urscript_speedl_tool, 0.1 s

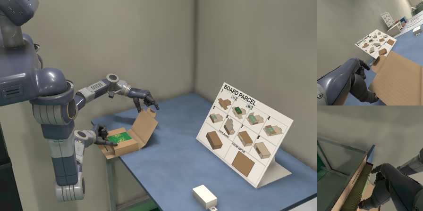R -246 909 1451, 78 46 43, -48 0 88, 63, tips 15 -6 124, 15 101 125, 6 44 75, -10 40 66, -22 39 60. L -65 848 1607, 47 87 -17, -83 50 25, 50, tips 14 -2 124, 15 -91 125, 6 -44 74, -10 -40 66, -22 -39 60. Base. Camera 955, -1 45 89, 100 2 0

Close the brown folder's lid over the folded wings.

speedl(in_tool([0.000, -0.006, -0.001, 0.00, 0.00, 0.00]), a=5) # right
rq_move(87) # right
set_thumb([-0.005, -0.018, -0.013]) # right
set_index([0.012, 0.018, -0.014]) # right
set_middle([0.000, 0.000, 0.000]) # right
set_ring([0.000, 0.000, 0.000]) # right
set_little([0.000, 0.000, 0.000]) # right
speedl(in_tool([0.159, 0.075, -0.154, 0.00, 0.00, 0.00]), a=5) # left
rq_move(130) # left
set_thumb([0.000, 0.000, 0.000]) # left
set_index([0.000, 0.000, 0.000]) # left
set_middle([0.000, 0.000, 0.000]) # left
set_ring([0.000, 0.000, 0.000]) # left
set_little([0.000, 0.000, 0.000]) # left
set_base([0.000, 0.000, 0.00])
